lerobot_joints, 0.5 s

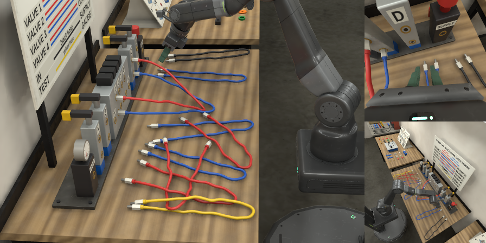R joints 23 40 68 9 43 -18, 662 -301 86, 49 -9 -87, -18 -98 0, 26. Torso joints 324. Base. Camera 302 1563 1025, 13 -83 -54, -99 -13 -5
{"j1.pos": 23.2, "j2.pos": 39.7, "j3.pos": 67.8, "j4.pos": 9.4, "j5.pos": 43.4, "j6.pos": -18.0, "grip.pos": 24, "t1.pos": 323.9, "forward.pos": 0.0, "left.pos": 0.0, "turn_left.pos": 0.0}

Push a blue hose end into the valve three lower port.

{"j1.pos": 23.9, "j2.pos": 43.1, "j3.pos": 70.0, "j4.pos": 14.3, "j5.pos": 37.8, "j6.pos": -26.4, "grip.pos": 29, "t1.pos": 323.9, "forward.pos": 0.1, "left.pos": 0.0, "turn_left.pos": 0.0}
